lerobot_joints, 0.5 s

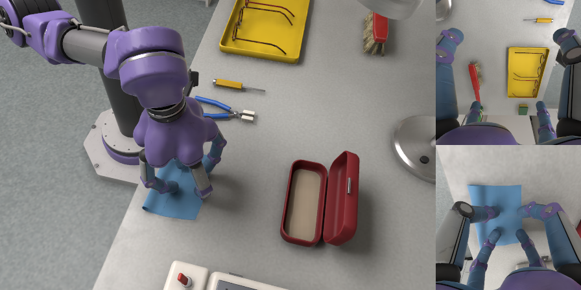R joints 42 21 68 68 -132 67, 707 -443 27, 12 4 -99, 90 -43 9, 51, tips 0 -35 179, 35 0 179, 0 36 179, -36 0 179. L joints 91 -23 19 125 142 -147, 736 -40 298, 0 0 -100, -42 -91 0, 195, tips 0 110 179, 110 0 179, 0 -110 179, -110 0 179. Camera 952 -717 622, -33 49 -81, 83 55 0
{"right_j1.pos": 41.9, "right_j2.pos": 20.7, "right_j3.pos": 67.8, "right_j4.pos": 67.9, "right_j5.pos": -131.8, "right_j6.pos": 66.6, "right_grip.pos": 26, "right_thumb_x.pos": 0.0, "right_thumb_y.pos": -35.4, "right_thumb_z.pos": 178.9, "right_index_x.pos": 35.3, "right_index_y.pos": 0.3, "right_index_z.pos": 178.9, "right_middle_x.pos": 0.1, "right_middle_y.pos": 35.6, "right_middle_z.pos": 178.7, "right_ring_x.pos": -35.9, "right_ring_y.pos": 0.1, "right_ring_z.pos": 178.8, "left_j1.pos": 91.5, "left_j2.pos": -23.1, "left_j3.pos": 18.7, "left_j4.pos": 124.9, "left_j5.pos": 142.3, "left_j6.pos": -147.2, "left_grip.pos": 100, "left_thumb_x.pos": 0.0, "left_thumb_y.pos": 109.8, "left_thumb_z.pos": 178.8, "left_index_x.pos": 109.9, "left_index_y.pos": 0.0, "left_index_z.pos": 178.8, "left_middle_x.pos": 0.0, "left_middle_y.pos": -109.9, "left_middle_z.pos": 178.8, "left_ring_x.pos": -109.9, "left_ring_y.pos": 0.0, "left_ring_z.pos": 178.8}

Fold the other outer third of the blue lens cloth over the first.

{"right_j1.pos": 42.4, "right_j2.pos": 20.8, "right_j3.pos": 68.5, "right_j4.pos": 70.5, "right_j5.pos": -137.6, "right_j6.pos": 70.4, "right_grip.pos": 27, "right_thumb_x.pos": 0.0, "right_thumb_y.pos": -35.5, "right_thumb_z.pos": 178.9, "right_index_x.pos": 35.2, "right_index_y.pos": 0.4, "right_index_z.pos": 178.8, "right_middle_x.pos": 0.0, "right_middle_y.pos": 35.8, "right_middle_z.pos": 178.7, "right_ring_x.pos": -36.0, "right_ring_y.pos": 0.0, "right_ring_z.pos": 178.7, "left_j1.pos": 91.7, "left_j2.pos": -23.0, "left_j3.pos": 18.4, "left_j4.pos": 125.3, "left_j5.pos": 142.0, "left_j6.pos": -147.0, "left_grip.pos": 100, "left_thumb_x.pos": 0.0, "left_thumb_y.pos": 109.8, "left_thumb_z.pos": 178.8, "left_index_x.pos": 109.9, "left_index_y.pos": 0.0, "left_index_z.pos": 178.8, "left_middle_x.pos": 0.0, "left_middle_y.pos": -109.9, "left_middle_z.pos": 178.8, "left_ring_x.pos": -109.9, "left_ring_y.pos": 0.0, "left_ring_z.pos": 178.8}
